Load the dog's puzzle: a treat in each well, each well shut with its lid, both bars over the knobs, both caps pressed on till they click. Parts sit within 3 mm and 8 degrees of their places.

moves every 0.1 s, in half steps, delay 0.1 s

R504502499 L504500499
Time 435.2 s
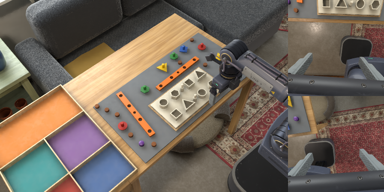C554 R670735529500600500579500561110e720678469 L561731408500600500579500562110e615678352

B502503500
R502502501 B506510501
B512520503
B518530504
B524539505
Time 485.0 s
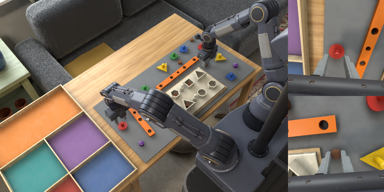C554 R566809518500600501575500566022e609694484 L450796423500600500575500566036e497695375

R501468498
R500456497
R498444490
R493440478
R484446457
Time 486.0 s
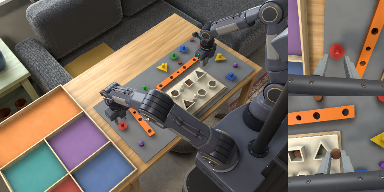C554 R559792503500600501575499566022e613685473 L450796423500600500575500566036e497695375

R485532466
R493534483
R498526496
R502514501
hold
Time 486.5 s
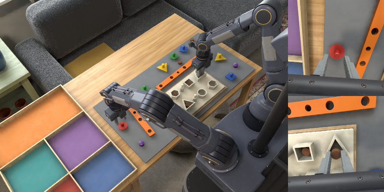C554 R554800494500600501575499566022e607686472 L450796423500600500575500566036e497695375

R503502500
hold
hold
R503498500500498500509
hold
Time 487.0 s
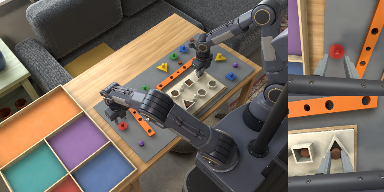C554 R555801495500600501575500566022e606687473 L450796423500600500575500566036e497695375

R501498498500500500500
hold
hold
hold
R502492501500500500509
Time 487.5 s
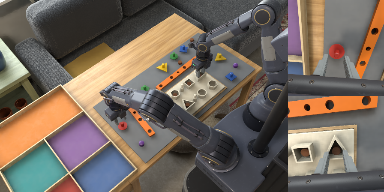C554 R555800494500600501575500566031e606687473 L450796423500600500575500566036e497695375

R500482503
R495470509
R487466518
R473472535
R458482551
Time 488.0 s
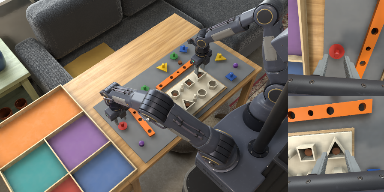C554 R552795497500600501575500566040e608686472 L450796423500600500575500566036e497695375

R449492562
R444496568
R445498569
R448502569
R451514566
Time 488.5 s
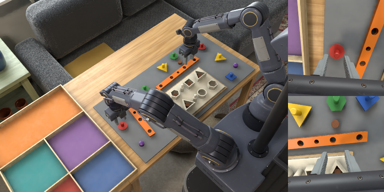C554 R539793514501600500575499566040e598694479 L450796423499600500575500566036e497695375

R455530559
R467546541
R480556523
R494552510
R500544506
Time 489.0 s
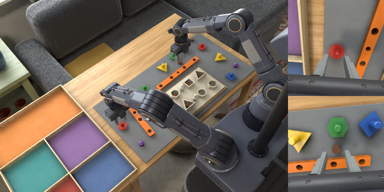C554 R529803525501600500575499566040e588707486 L450796423499600500575500566036e497695375

R502528501
R504516498
R504506498499500502500
hold
R501498498
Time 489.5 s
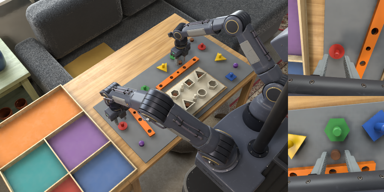C554 R530809526500600500575500566040e586710488 L450796423500600500575500566036e497695375

hold
R501498498500500500480
hold
hold
hold
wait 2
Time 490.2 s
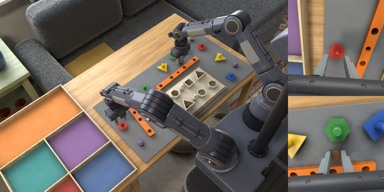C554 R530809525500600500575500566023e586710488 L450796423500600500575500566036e497695375

hold
R502498501500500500497
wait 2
R501498498
hold
R501490498
R503480500
R503464500
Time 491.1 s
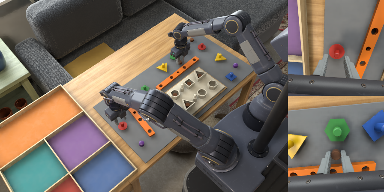C554 R530809526500600500575500566022e586710488 L450796423500600500575500566036e497695375

R504454498
R510440488
R522436474
R539446452
R555466434
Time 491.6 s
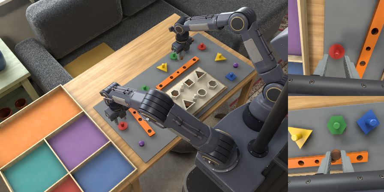C554 R532796523500600500575500566022e591703485 L450796423500600500575500566036e497695375

R561486426
R564494426
R563498427
R563498427
R563498427500500500500
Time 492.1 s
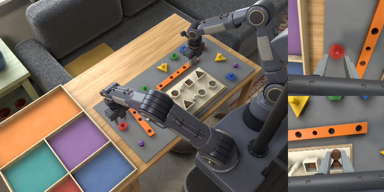C554 R546792506500600500575500566022e604689475 L450796423500600500575500566036e497695375

R563500425
R564500423
R563502427
R558512436
R547522446
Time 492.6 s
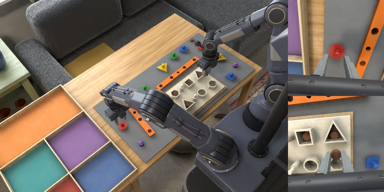C554 R562792487500600500575500566022e617681466 L450796423500600500575500566036e497695375

R530530465
R514534481
R505528491
R503518497
hold
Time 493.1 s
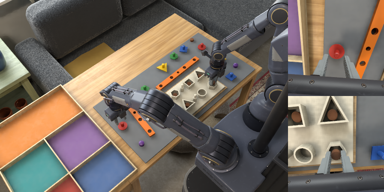C554 R569800478500600500575500566022e617680465 L450796423500600500575500566036e496695375

hold
hold
R500498500500500500509
hold
hold
hold
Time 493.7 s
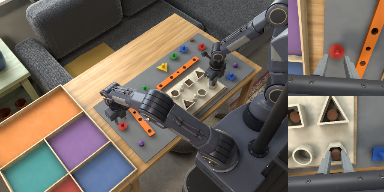C554 R569801478500600500575500566022e616681466 L450796423500600500575500566036e497695375

hold
hold
hold
hold
R503492500500500500511
R502482501
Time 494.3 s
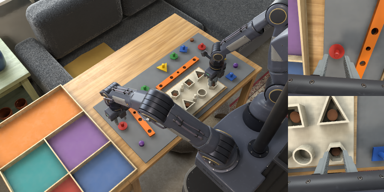C554 R569801478500600500575500566038e616681466 L450796423500600500575500566036e497695375

R499470510
R496464523
R493470547
R491478572
R488490587502500501500
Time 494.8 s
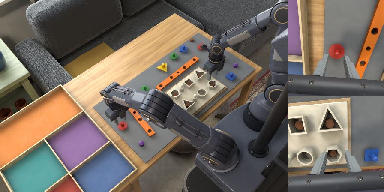C554 R567793488500600500575500566042e620680466 L450796423500600500575500566036e497695375

R484496592
R483500596503502503500
R484500595504502501500
R483498596506502502500
R477496597505502504500
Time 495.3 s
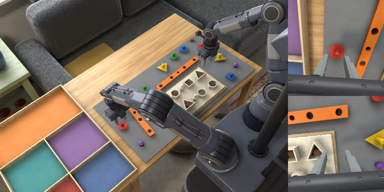C554 R563793510499600502576500565042e616685473 L450796423499600500575500566036e497695375

R477498597506504505500
R481500595
R484500595506502505500
R484498595506502505500
R484496598506502505500
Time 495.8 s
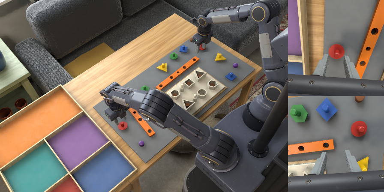C554 R558793535495600505577500564042e609693484 L450796423499600500575500566036e497695375

R483496599505502504500
R486498599505502504500
R486502596
R485512590504502501500
R483524583
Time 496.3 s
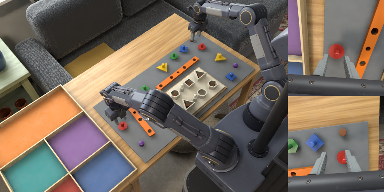C554 R553793561493599508578500563042e603707495 L450796423499600500575500566036e497695375

R489544559
R497560534502500501500
R499558513
R500546503
R500530500
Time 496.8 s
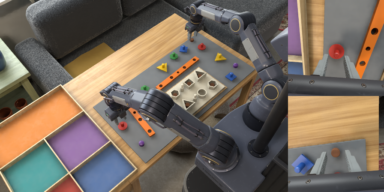C554 R551805572493599509578500562042e597723503 L450796423499600500575500566036e497695375

R503518500
R503506500
hold
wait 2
R503498497500500500478
hold
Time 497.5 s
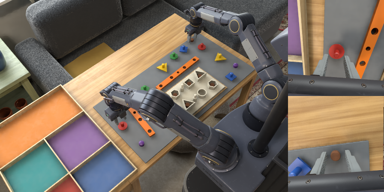C554 R551809572493599510578500562042e597725504 L450796423500600500575500566036e497695375

R501498498
hold
hold
hold
hold
R501498498500500500497
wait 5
R501490498
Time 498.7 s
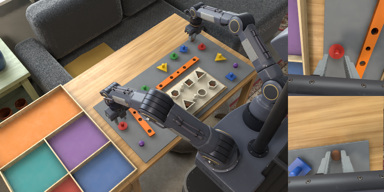C554 R551809572493599510578500562022e597725504 L450796423500600500575500566036e497695375

R501480498
R501464498
R501450496
R502434483
R503430463
